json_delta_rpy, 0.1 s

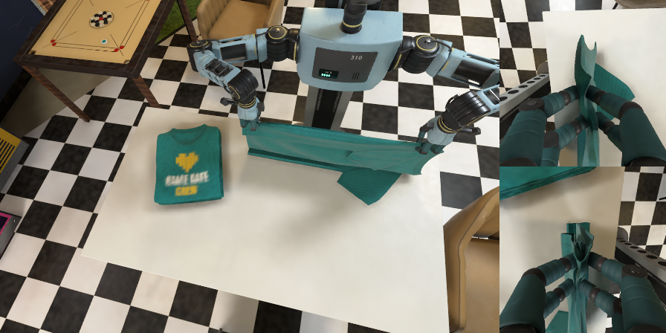R 338 -283 240, -12 0 -99, -99 0 12, 0, tips 18 -7 129, 19 9 129, -19 1 126, -19 -16 128. L 340 291 240, -12 0 -99, 99 0 -12, 0, tips 19 7 130, 19 -8 130, -19 5 127, -19 20 129. Base. Camera 870 -95 1064, -39 -17 -91, -21 97 -10

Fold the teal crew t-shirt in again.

{"right": {"position": {"x": -10.9, "y": -0.2, "z": 0.9}}, "left": {"position": {"x": -11.1, "y": -0.6, "z": 1.3}}}
